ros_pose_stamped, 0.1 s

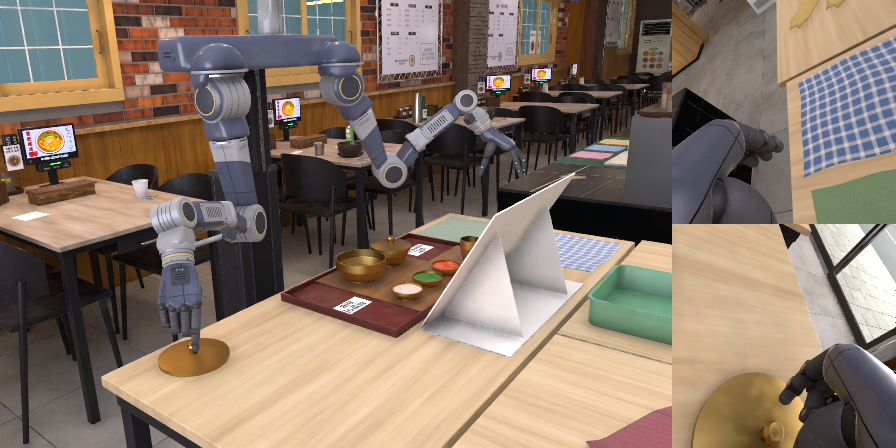R 311 -502 44, 0 0 -100, 82 -57 0, 26, tips 15 18 124, 15 74 125, 6 44 74, -10 40 66, -21 39 59. L 408 550 183, 0 0 -100, -94 -35 0, 96, tips 15 12 123, 21 -106 124, 4 -106 125, -13 -107 122, -28 -104 102. Base. Camera 1167 -1057 547, -64 72 -28, 75 66 -4
right_pose: {position: {x: 0.3105, y: -0.5023, z: 0.0444}, orientation: {x: -0.886, y: -0.465, z: -0.001, w: 0.002}}
right_gripper: {position: 0.0257}
right_thumb: {thumb_x: 0.0152, thumb_y: 0.0182, thumb_z: 0.1245}
right_index: {index_x: 0.0153, index_y: 0.0743, index_z: 0.1252}
right_middle: {middle_x: 0.0063, middle_y: 0.0435, middle_z: 0.0738}
right_ring: {ring_x: -0.0097, ring_y: 0.0402, ring_z: 0.0657}
right_little: {little_x: -0.0212, little_y: 0.0391, little_z: 0.0590}
left_pose: {position: {x: 0.4079, y: 0.5502, z: 0.1833}, orientation: {x: -0.822, y: 0.569, z: -0.001, w: 0.000}}
left_gripper: {position: 0.0960}
left_thumb: {thumb_x: 0.0151, thumb_y: 0.0120, thumb_z: 0.1231}
left_index: {index_x: 0.0211, index_y: -0.1057, index_z: 0.1242}
left_middle: {middle_x: 0.0040, middle_y: -0.1062, middle_z: 0.1253}
left_ring: {ring_x: -0.0125, ring_y: -0.1069, ring_z: 0.1215}
left_little: {little_x: -0.0281, little_y: -0.1044, little_z: 0.1022}
base: {forward: 0.0000, left: 0.0000, turn_left: 0.000}

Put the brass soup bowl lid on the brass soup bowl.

right_pose: {position: {x: 0.3100, y: -0.5024, z: 0.0442}, orientation: {x: -0.886, y: -0.465, z: -0.001, w: 0.002}}
right_gripper: {position: 0.0286}
right_thumb: {thumb_x: 0.0151, thumb_y: 0.0164, thumb_z: 0.1244}
right_index: {index_x: 0.0153, index_y: 0.0765, index_z: 0.1252}
right_middle: {middle_x: 0.0069, middle_y: 0.0435, middle_z: 0.0744}
right_ring: {ring_x: -0.0097, ring_y: 0.0400, ring_z: 0.0660}
right_little: {little_x: -0.0211, little_y: 0.0391, little_z: 0.0601}
left_pose: {position: {x: 0.4079, y: 0.5503, z: 0.1833}, orientation: {x: -0.822, y: 0.569, z: -0.001, w: 0.000}}
base: {forward: -0.0003, left: 0.0001, turn_left: 0.000}
